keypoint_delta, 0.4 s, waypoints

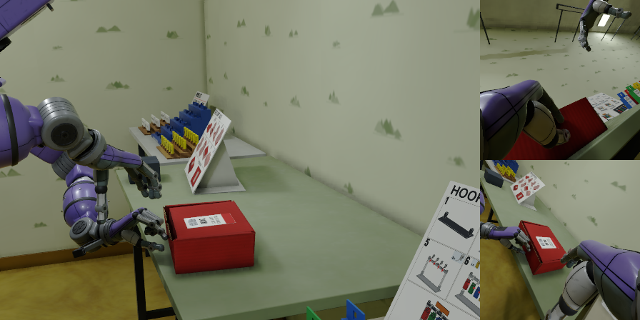R -224 302 1033, 11 98 14, 60 -18 78, 96, tips 15 -12 123, 21 106 124, 4 107 125, -13 107 121. L -195 457 1255, 84 41 -35, -38 91 16, 6, tips 16 -32 124, 16 -61 125, 7 -44 74, -10 -40 66. Base. Camera 1305, -1 21 98, 100 3 0

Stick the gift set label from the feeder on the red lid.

R499499500501500500501499500t500500500i500500500m500500500r500499501 L453491509499504501503496500t500501501i499500500m500500500r500500500 B500500500
